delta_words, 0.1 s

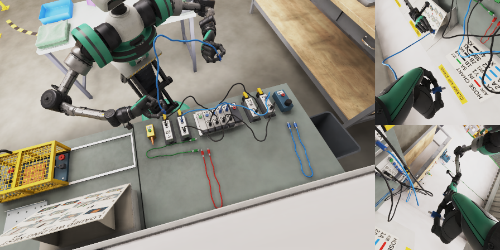R -160 652 406, 94 0 -33, 33 0 94, 2, tips 17 34 106, 19 57 108, 7 45 63, -10 43 56, -22 41 51. L 90 556 592, 65 0 -76, 76 -1 65, 2, tips 18 -34 106, 19 -58 108, 6 -45 63, -11 -43 56, -22 -42 51. Base. Camera 992, -8 89 45, 100 9 0

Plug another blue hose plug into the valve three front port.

R right 1 away 2 tipaway 0 close 2t501515492i503485489m500500500r500500500l501499501 L right 2 away 2 tipaway 0 close 2t501493497i501508496m500500500r500500500l500500500 B500500500
